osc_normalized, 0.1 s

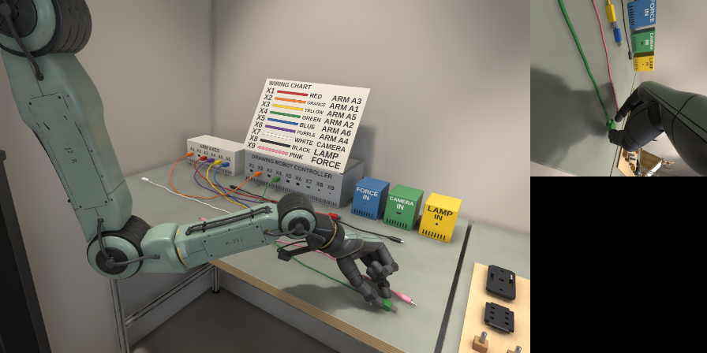R 669 -139 26, 40 -58 -71, 82 57 0, 8, tips 20 37 148, 21 75 149, 8 52 88, -13 49 78. Base. Camera 278 -614 493, 24 90 -36, 97 -24 4

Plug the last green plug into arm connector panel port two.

[-0.002, 0.001, -0.018, 0.000, 0.000, 0.000, 0.76, 0.000, 0.000, 0.000, 0.000, 0.000, 0.000, 0.000, 0.000, 0.000, 0.000, 0.000, 0.000, 0.000, 0.000, 0.000]
